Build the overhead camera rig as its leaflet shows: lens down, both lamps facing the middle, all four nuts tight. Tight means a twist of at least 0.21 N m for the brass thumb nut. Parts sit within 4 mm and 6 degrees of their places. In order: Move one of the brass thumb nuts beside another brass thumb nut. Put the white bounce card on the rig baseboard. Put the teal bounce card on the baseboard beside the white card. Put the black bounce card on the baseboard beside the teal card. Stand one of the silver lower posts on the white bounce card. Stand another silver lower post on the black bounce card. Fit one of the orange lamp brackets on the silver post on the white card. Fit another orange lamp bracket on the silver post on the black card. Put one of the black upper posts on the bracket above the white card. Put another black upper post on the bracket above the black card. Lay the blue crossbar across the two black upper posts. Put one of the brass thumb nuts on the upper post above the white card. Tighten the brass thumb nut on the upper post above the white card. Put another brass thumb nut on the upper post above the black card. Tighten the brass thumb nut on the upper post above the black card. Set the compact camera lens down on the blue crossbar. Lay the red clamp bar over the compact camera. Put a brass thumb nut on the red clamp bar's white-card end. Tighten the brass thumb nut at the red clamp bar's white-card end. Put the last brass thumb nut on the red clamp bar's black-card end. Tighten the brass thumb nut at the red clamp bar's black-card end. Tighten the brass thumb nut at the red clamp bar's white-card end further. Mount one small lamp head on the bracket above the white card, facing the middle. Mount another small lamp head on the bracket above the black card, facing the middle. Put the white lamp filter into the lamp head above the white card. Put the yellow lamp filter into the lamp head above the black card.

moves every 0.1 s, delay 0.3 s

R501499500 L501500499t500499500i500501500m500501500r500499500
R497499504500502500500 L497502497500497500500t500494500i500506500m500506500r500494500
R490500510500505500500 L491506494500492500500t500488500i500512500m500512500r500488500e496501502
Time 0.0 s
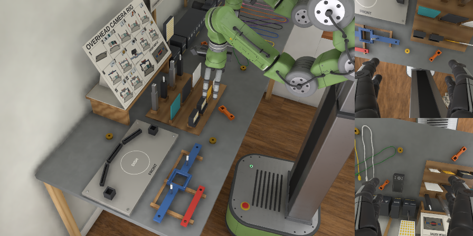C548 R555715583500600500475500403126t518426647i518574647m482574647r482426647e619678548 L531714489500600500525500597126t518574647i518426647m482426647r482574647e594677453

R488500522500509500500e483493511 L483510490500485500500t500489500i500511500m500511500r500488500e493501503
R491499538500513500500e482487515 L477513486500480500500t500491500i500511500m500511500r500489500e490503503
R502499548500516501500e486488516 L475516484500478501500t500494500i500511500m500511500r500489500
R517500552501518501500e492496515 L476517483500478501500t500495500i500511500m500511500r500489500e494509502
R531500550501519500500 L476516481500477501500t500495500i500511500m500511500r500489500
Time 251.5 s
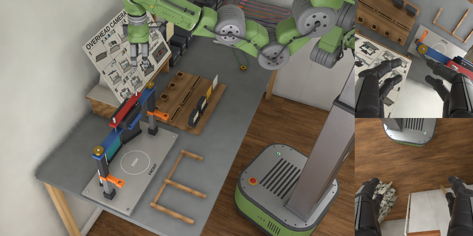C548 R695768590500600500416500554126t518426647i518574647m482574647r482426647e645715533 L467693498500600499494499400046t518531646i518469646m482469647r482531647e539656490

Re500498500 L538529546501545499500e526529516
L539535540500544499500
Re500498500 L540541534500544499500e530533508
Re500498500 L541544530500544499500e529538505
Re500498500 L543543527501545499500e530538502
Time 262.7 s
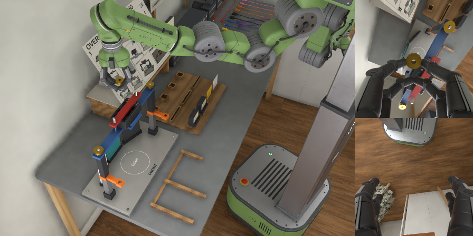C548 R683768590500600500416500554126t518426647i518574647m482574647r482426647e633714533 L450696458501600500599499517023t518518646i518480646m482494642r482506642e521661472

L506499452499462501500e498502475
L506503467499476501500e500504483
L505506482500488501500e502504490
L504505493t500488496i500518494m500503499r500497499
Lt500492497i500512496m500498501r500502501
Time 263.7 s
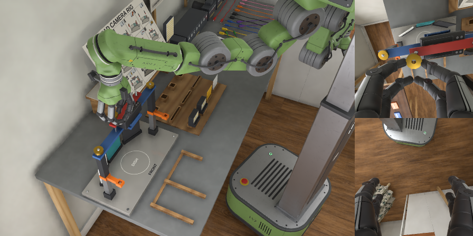C548 R683768590500600500416500554126t518426647i518574647m482574647r482426647e633716533 L454697429500600500560500580024t518519647i518480647m482491644r482509644e522658457

hold
L503498501
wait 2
L502499500
hold
L502499500500499500500
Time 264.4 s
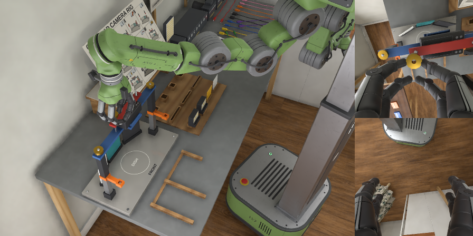C548 R683768590500600500416500554126t518426647i518574647m482574647r482426647e633716533 L454697429501600500560500580024t518519647i518480647m482490644r482510644e522659458

L502499501500497500500
L503499503500493500500
L503499504500488500500
L502500504500484500500
L501500505500482500500
L501500505500483500500
L501500504500484501500t500491496i500512496m500502499r500498499
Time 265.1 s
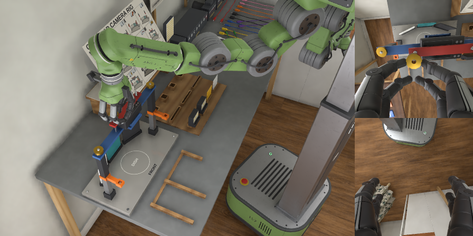C548 R683768590500600500416500554126t518426647i518574647m482574647r482426647e633716533 L454697430501600500549500587024t518519647i518480647m482490644r482510644e522659458

L501500503500488501500t500492497i500510497m500499500r500500499
L501502503r500501500
L502504502m500499501r500501501
L502505501
L501504501
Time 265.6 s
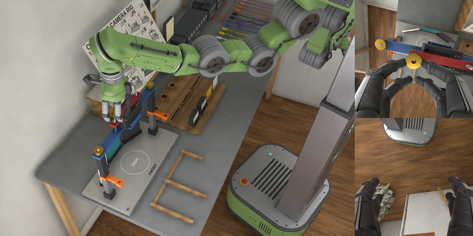C548 R683768590500600500416500554126t518426647i518574647m482574647r482426647e633716533 L454698432500600500524500597024t518519647i518480647m482490644r482510643e522663459

L501504501
L502504500
L502504500
L502503500
L502504500
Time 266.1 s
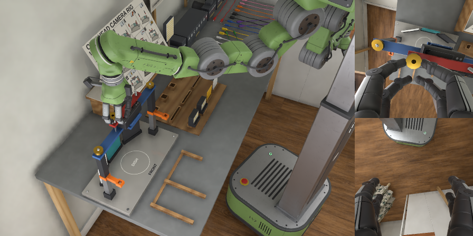C548 R683768590500600500416500554126t518426647i518574647m482574647r482426647e633716533 L454701433500600500524500597024t518519646i518480647m482490644r482510644e522665459

L502503500
hold
hold
L501498498500512500500
L500498495500527500500
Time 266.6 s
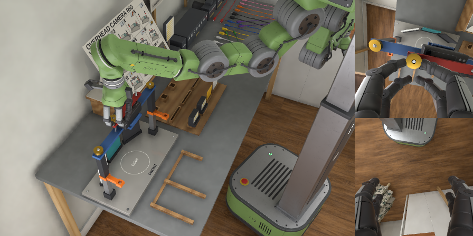C548 R683768590500600500416500554126t518426647i518574647m482574647r482426647e633716533 L454703433500600500524500597024t518519646i518480647m482490644r482510644e522667459

L498498493500541500500i499511496m500501499r500499499
L495498492500551500500t500491497i499513496m500503498r500497498e497483496
L493498492500556500500t500489497i499515495m500505498r500495498
L492498494500557501500t500488496i499517494m500506498r500494498
L492499496500557501500t500486494i499519493m500506497r500494497
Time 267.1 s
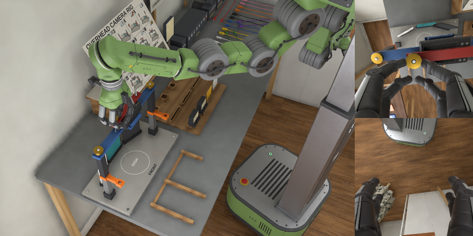C548 R683768590500600500416500554126t518426647i518574647m482574647r482426647e633716533 L453703431501600500563499578023t518519646i518480647m482490644r482510644e521665459

L491498499500557501500t500485494i499520492m500507497r500493497
L491499502500557500500e491492499
L491499504500557500500e492495500
L492498506500557501500e493497501
L493498508500557501500e494498503
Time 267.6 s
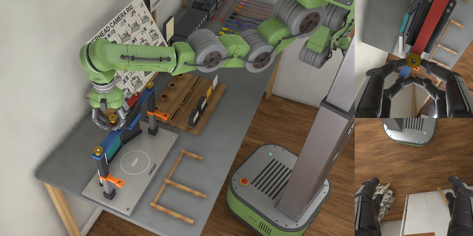C548 R683768590500600500416500554126t518426647i518574647m482574647r482426647e633715533 L448703429501600500599499485022t518518646i518480646m482494642r482506642e519656457

L495499509500557501500e495499504
L497498510500557500500e497498504
L500499511500557500500e498500505
L502499512500557500500e500503506
L504499511500557500500e502505506
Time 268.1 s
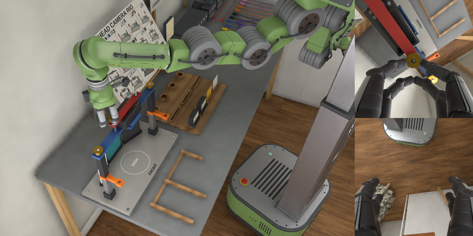C548 R683768590500600500416500554126t518426647i518574647m482574647r482426647e633715533 L443703433500600500528500404021t518518646i518481646m482494642r482506642e515654459

L506498510500557500500e504505505
L508499509500557500500e506504505
L510499508500557500500e506505505
L511499506500557500500e507506504
Re499500499 L512499504500557500500e508504503
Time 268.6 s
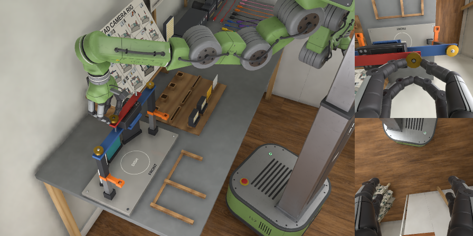C548 R683768590500600500416500554126t518426647i518574647m482574647r482426647e633715533 L444703438500600500440499420021t518518646i518481646m482494642r482506642e516656461

L513498502500557500500e507503501
Re500501499 L513498499500557499500e508503500
L512498497500557500500e507502499
Re500500499 L511499495500557500500e507501498
L510500493500557500500e505502497
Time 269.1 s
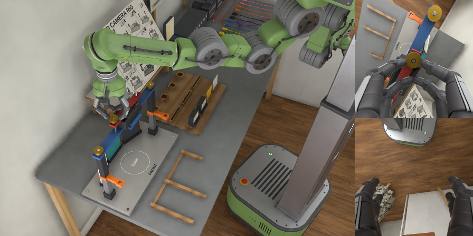C548 R683768590500600500416500554126t518426647i518574647m482574647r482426647e633715533 L449703440499600500400499510021t518518646i518481646m482494642r482506642e520659463

L508500492500556499500t500490496i499516495m500505498r500495498e503502496
L506500493500548499500t500496499i500505499m500502500r500498500
L504499494500536500500t500501500i500499500m500499500r500501500
L503499496500520500500t500501500i500499500m500499500r500501500
Lt500502500i500498500m500498500r500502500
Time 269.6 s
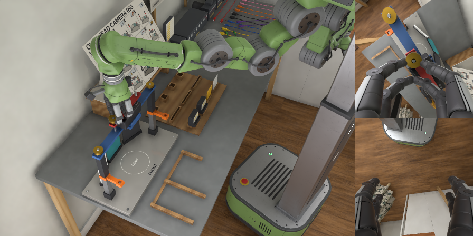C548 R683768590500600500416500554126t518426647i518574647m482574647r482426647e633715533 L454704436500600500462500593022t518518646i518480647m482494643r482506642e524660462

Lt500502500i500498500m500498500r500502500
L501499501500498500500t500505500i500494500m500492501r500508501
L501499503500487501500t500510500i500490500m500483503r500517503
L500498505500472501500t500508500m500482503r500518503
L498497507500457500500i500496499r500514502
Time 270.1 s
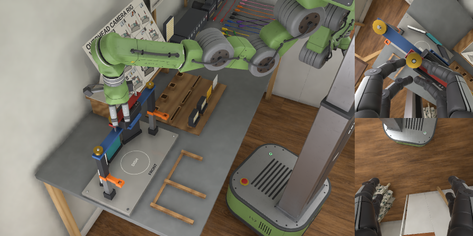C548 R683768590500600500416500554126t518426647i518574647m482574647r482426647e633715533 L454704435501600500478500598030t518522647i518476647m482490643r482510643e524658462

L495496508500446500500i500500499m500493501
L493497508500440500500i500501500m500496501r500504501
L491499506500439500500e490501501
L490498503500439500500e490498500
L490498500500439500500e490497499
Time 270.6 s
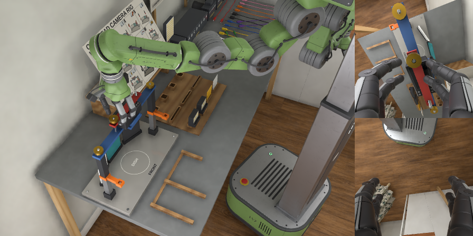C548 R683768590500600500416500554126t518426647i518574647m482574647r482426647e633715533 L452703438500600500422500563045t518530647i518470646m482472646r482528646e523661463

L491498499500439501500e490500497
L491497496500439501500
L493498494500439500500
Re499490498 L494498491500439500500
L496499490499440500500
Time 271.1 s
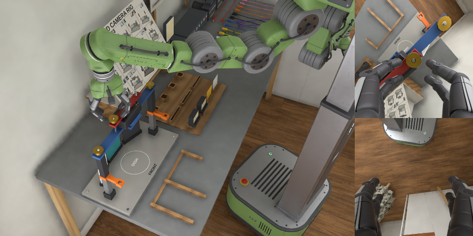C548 R683768590500600500416500554126t518426647i518574647m482574647r482426647e633716533 L446703439500600500409500459044t518530647i518470647m482471647r482530647e517661462

L498499489499440501500
L502500489500439501500
L504498489500439501500
L506499489500439500500
L508499490500439500500
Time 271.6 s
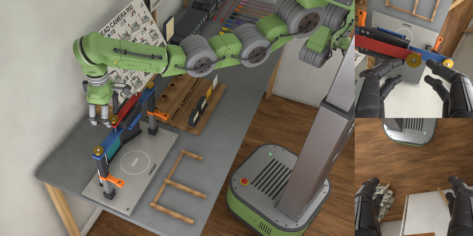C548 R683768590500600500416500554126t518426647i518574647m482574647r482426647e633714533 L443703435500600500495500400044t518530647i518470647m482470647r482530647e513663459

L510499492500440500500
L511499494500440500500
L512499496500440500500
L514500499500439500500
L514499501500439500500
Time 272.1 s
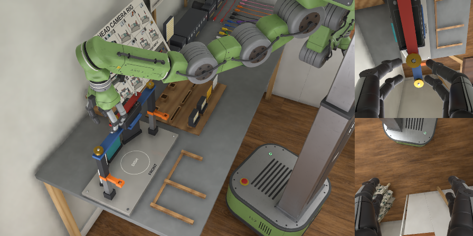C548 R683768590500600500416500554126t518426647i518574647m482574647r482426647e633714533 L446703429500600500592500460044t518530647i518470647m482470647r482530647e514667456

L512499504500440500500
L511498506500439500500
L510499509500441500500
L507499509500450500500
L505499507501463500500
